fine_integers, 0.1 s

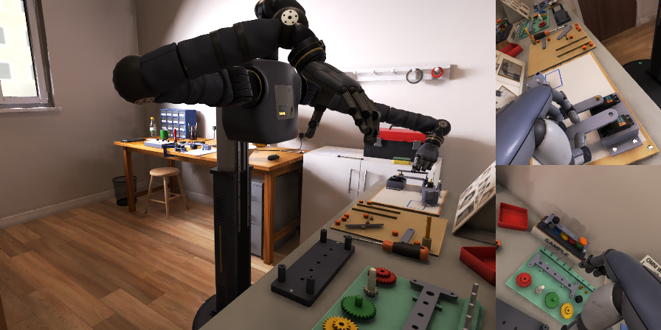R 448 -377 314, 0 0 -100, 100 0 0, 96, tips 15 -12 123, 21 106 124, 4 106 125, -13 107 122, -28 104 102. L 477 448 72, -29 -3 -96, -4 100 -2, 7, tips 18 -32 106, 18 -61 108, 6 -45 63, -10 -43 56, -22 -42 51. Base. Camera 646 -942 388, -57 79 -22, 81 59 0
44765,-37670,31418,-22208,-22206,-5,9600,1499,-1198,12309,2110,10566,12423,397,10619,12530,-1253,10669,12162,-2814,10436,10222,47670,44793,7201,466,-28477,377,669,1766,-3158,10647,1793,-6116,10783,620,-4538,6277,-982,-4309,5555,-2160,-4169,5080,0,0,0

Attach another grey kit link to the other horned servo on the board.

44760,-37646,31417,-22208,-22207,-2,9600,1493,-1193,12310,2112,10562,12425,393,10616,12531,-1256,10666,12164,-2816,10434,10224,47704,44966,7341,173,-28365,217,0,1757,-3393,10494,1908,-5677,10616,622,-4547,6279,-993,-4331,5515,-2104,-4088,5155,2,1,0
